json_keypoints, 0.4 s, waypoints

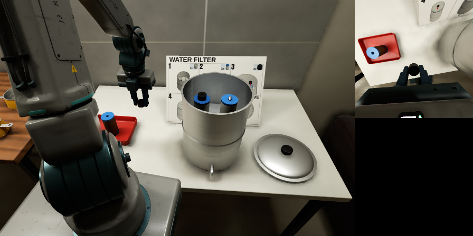R 435 68 229, 0 0 -100, 0 -100 0, 28. Base. Camera -96 -194 679, 71 18 -68, 21 -98 -4
{"arm": {"points": [434.6, 68.1, 348.5, 435.0, 92.0, 228.5, 435.0, 44.4, 228.5]}, "base": [0.0, 0.0, 0.000]}

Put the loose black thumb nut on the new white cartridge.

{"arm": {"points": [432.4, 64.6, 448.0, 424.9, 83.0, 327.9, 441.4, 45.2, 328.1]}}
